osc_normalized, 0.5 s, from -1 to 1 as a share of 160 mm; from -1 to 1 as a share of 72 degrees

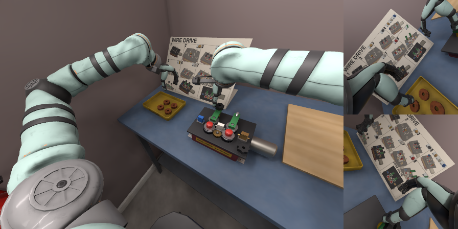R 578 140 115, 0 -1 -100, 98 21 -1, 65, tips 18 -2 104, 20 76 106, 6 76 105. L 552 346 143, 0 0 -100, -97 22 0, 48, tips 13 -9 105, 20 -70 105, 5 -70 106. Base. Camera 189 54 414, 54 47 -70, 55 -83 -13

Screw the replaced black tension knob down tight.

[-0.045, -0.165, -0.002, 0.001, 0.002, 0.000, -0.41, -0.038, 0.011, -0.006, 0.000, 0.000, 0.000, 0.000, 0.000, 0.000, 0.006, -0.007, -0.001, 0.000, 0.000, 0.000, -0.22, 0.000, 0.000, 0.000, 0.000, 0.000, 0.000, 0.000, 0.000, 0.000, 0.002, 0.001, 0.000]
